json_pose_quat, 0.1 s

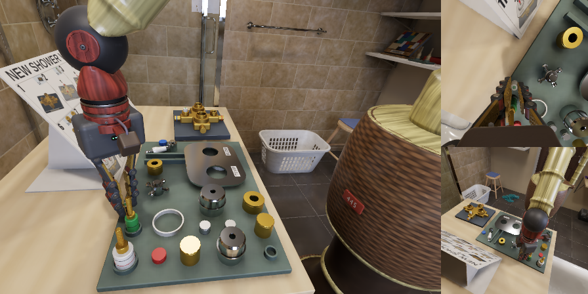R 718 -35 51, 0 0 -100, -87 -50 0, 13. Camera 631 310 372, -23 -83 -51, -97 22 8
{"arm": {"position": [0.718, -0.035, 0.051], "rotation": [0.002, 0.866, -0.500, 0.000], "gripper": 0.013}}

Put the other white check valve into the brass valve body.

{"arm": {"gripper": 0.009}}
